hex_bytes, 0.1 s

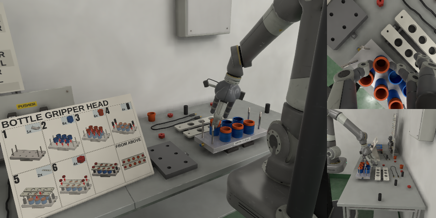R 207 414 934, -27 96 10, 34 0 94, 40, tips 0 -33 176, 30 95 176, 0 29 178, -30 95 176. Base. Camera 524, -1 36 93, 100 4 0

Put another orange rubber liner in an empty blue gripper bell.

7FD80080F800800800D66800800800800800800800800800800800800800800800
